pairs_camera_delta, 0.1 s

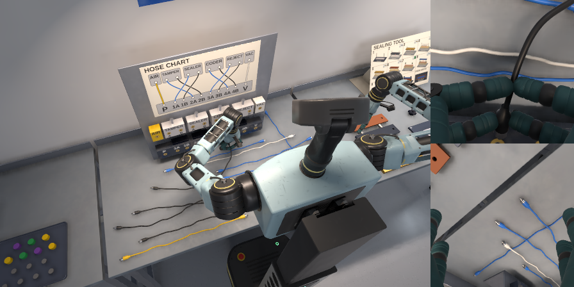R 624 -109 1171, -10 56 82, -37 75 -55, 112, tips 19 -66 131, 19 66 131, -19 66 131, -19 -66 131. L 72 17 1309, -1 60 80, -90 34 -26, 0, tips 19 15 107, 19 1 107, -19 -11 107, -19 13 109. Base. Camera 1115, -4 -60 -80

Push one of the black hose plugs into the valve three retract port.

R: position x=+0 y=+0 z=+0 thumb thumb_x=+0 thumb_y=+0 thumb_z=+0 index index_x=+0 index_y=+0 index_z=+0 middle middle_x=+0 middle_y=+0 middle_z=+0 ring ring_x=+0 ring_y=+0 ring_z=+0 | L: position x=-4 y=-9 z=+7 rotation rx=+0.0 ry=+0.0 rz=+0.0 thumb thumb_x=+0 thumb_y=-6 thumb_z=-4 index index_x=+0 index_y=+9 index_z=-8 middle middle_x=+0 middle_y=+11 middle_z=-8 ring ring_x=+0 ring_y=-13 ring_z=-10 | base forward=+0 left=+0 turn_left=+0.0
